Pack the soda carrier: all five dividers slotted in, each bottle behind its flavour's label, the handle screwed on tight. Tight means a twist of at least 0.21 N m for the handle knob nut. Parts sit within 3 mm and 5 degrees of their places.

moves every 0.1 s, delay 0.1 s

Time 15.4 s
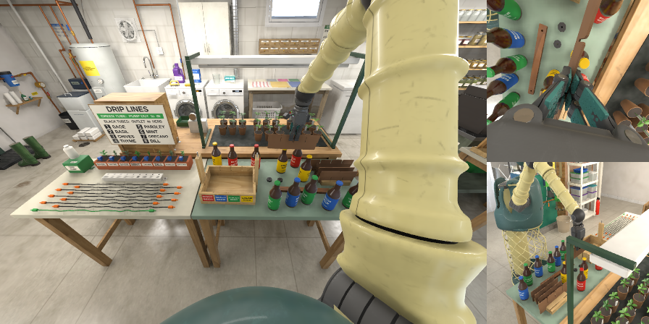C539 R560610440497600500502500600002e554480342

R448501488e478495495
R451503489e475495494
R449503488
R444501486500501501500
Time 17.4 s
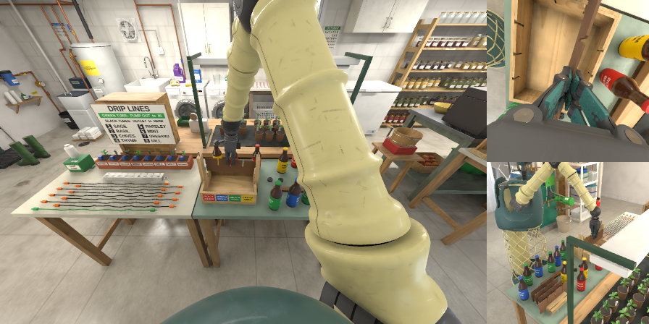C538 R481635421493600500504501600002e509488344

hold
hold
hold
R502500500
R503501500
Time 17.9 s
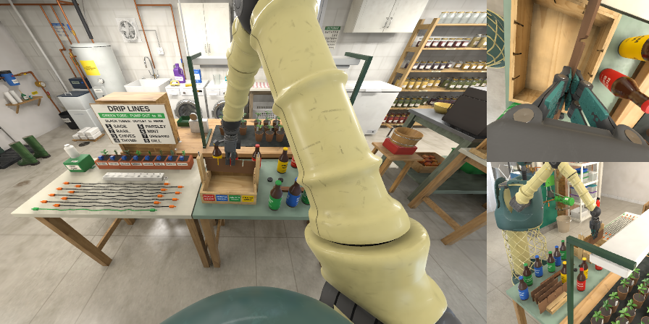C538 R482635421493600500504500600002e510488344

hold
R500500500
hold
hold
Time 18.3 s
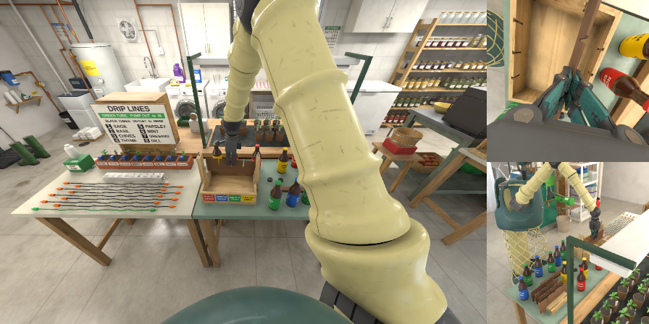C538 R482635421493600500504500600002e510488344

R500499499501499501500
R501500499501498501500
R501505499
R500511499
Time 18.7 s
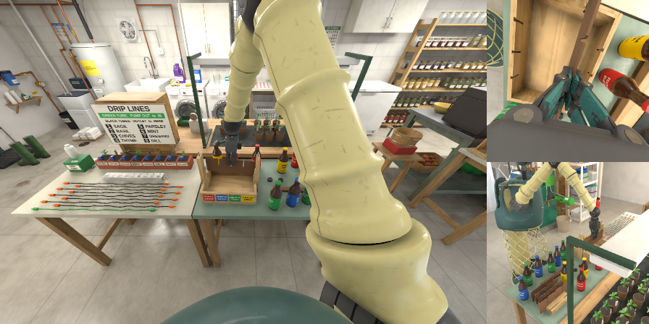C538 R482636421492600501502500600002e511488345

R499515500
R499516500
R500516500
R500513500
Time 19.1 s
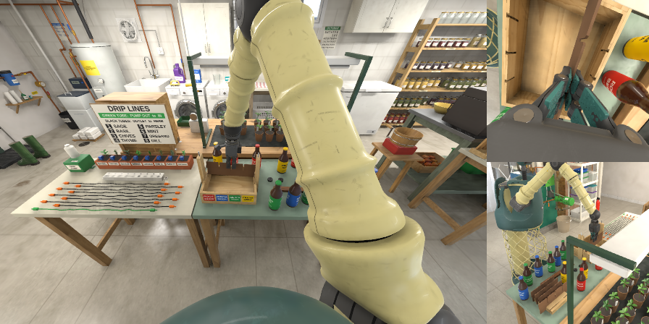C538 R482644421493600500502500600002e510492348

R502511499
R503509499
R502511500500499498500
R501515500500500496500
